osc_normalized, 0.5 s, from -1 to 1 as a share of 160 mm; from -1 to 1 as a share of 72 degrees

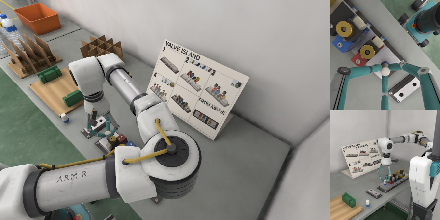R 394 -96 77, 0 0 -100, -28 96 0, 17, tips 0 -14 200, 13 7 199, -13 7 199. Base. Camera 215 -532 696, 51 42 -75, 65 -76 2

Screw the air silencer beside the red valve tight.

[0.000, 0.000, 0.000, 0.000, 0.000, 0.000, 0.72, 0.000, -0.101, 0.022, 0.113, 0.062, 0.033, -0.097, 0.055, 0.030, 0.000, 0.000, 0.000]
